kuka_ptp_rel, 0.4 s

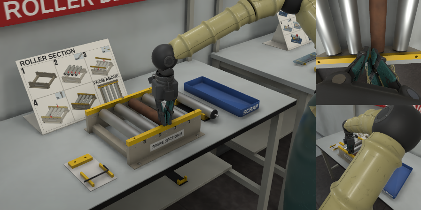R joints 129 -5 67 94 -49 -67 90, 569 301 117, 0 -1 -100, -14 -99 1, 8. Torso joints 505. Camera -442 853 783, 78 -41 -47, -46 -89 -1

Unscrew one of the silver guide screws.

PTP_REL {A1 -6.81, A2 1.22, A3 7.14, A4 -0.81, A5 -8.11, A6 -6.39, A7 -43.03}
GRIP(0.0)
